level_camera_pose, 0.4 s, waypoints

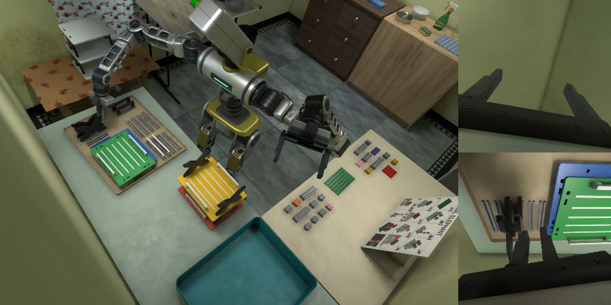R -489 1119 966, -15 96 -25, 86 0 -51, 20. L 260 616 413, -34 17 -92, 94 0 -35, 110. Base. Camera 1268, 10 81 58, 99 -12 0
R378780491485596475586500449020 L565654353466517408594500465110 B500500500

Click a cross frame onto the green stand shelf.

R364779499470591470571500429020
